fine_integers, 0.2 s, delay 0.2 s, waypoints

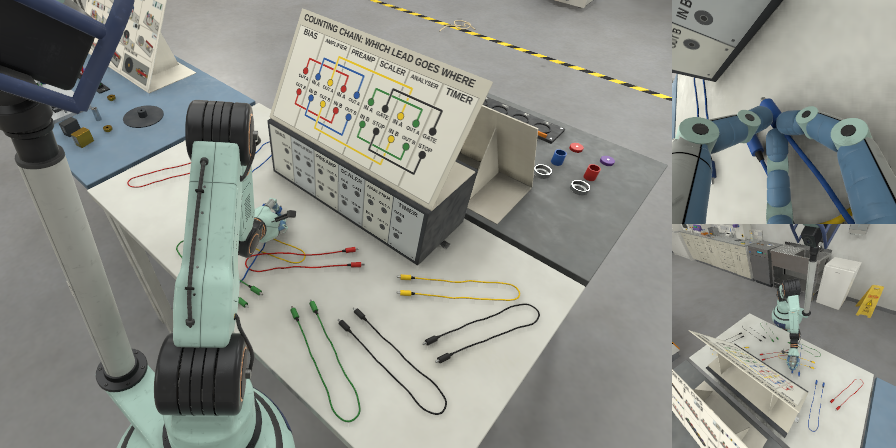R 436 367 18, 75 38 -54, -48 -25 -84, 8, tips 0 -19 147, 8 -2 142, -8 -2 142. Base. Camera -130 -355 925, 52 46 -72, 66 -75 0
43588,36701,1759,-18863,11510,-6318,770,0,-1923,14684,761,-204,14188,-825,-184,14207,0,0,0

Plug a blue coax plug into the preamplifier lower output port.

44913,35203,6759,-18389,12815,-6913,715,0,-1921,14685,-725,-345,13362,684,-325,13385,16,-13,-1
